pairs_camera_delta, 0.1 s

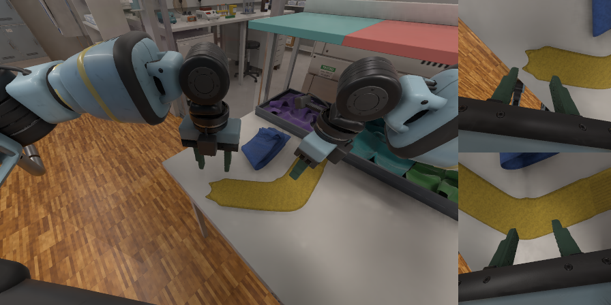R 180 36 400, -8 61 79, 76 -47 44, 54. L -35 29 391, -1 70 72, 99 10 -9, 50. Base. Head 9 46. Camera 1204, 0 -70 -72

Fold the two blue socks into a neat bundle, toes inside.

R: position x=-19 y=-9 z=+13 rotation rx=+0.5 ry=+3.5 rz=+1.5 grip=-3 | L: position x=+0 y=+0 z=+0 | base forward=+0 left=+0 turn_left=+0.0 | head pan=+0.1 tilt=+0.0
